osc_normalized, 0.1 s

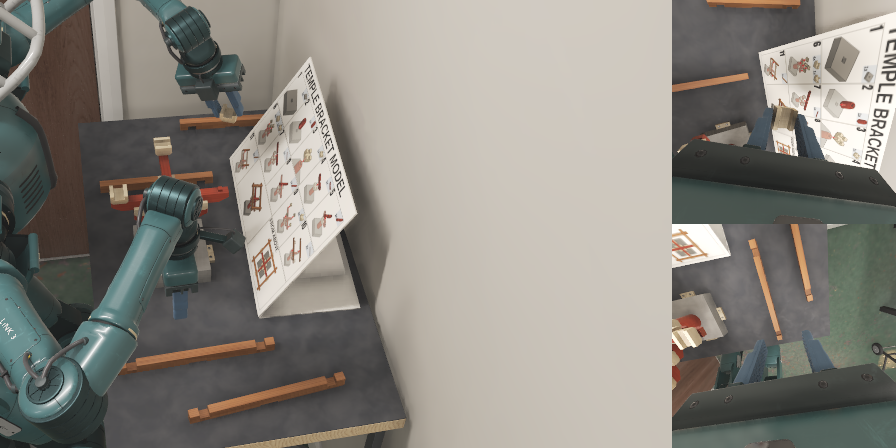R 331 -274 1073, 0 0 -100, 2 -100 0, 50. L 478 141 1079, 36 8 -93, 88 -37 31, 32. Base. Camera 233 -1152 2200, 24 64 -73, 96 -24 11

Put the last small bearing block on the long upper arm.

[0.000, 0.000, 0.000, 0.000, 0.000, 0.000, 0.10, -0.042, -0.133, 0.017, -0.005, -0.002, 0.095, 0.60, 0.000, 0.000, 0.000]
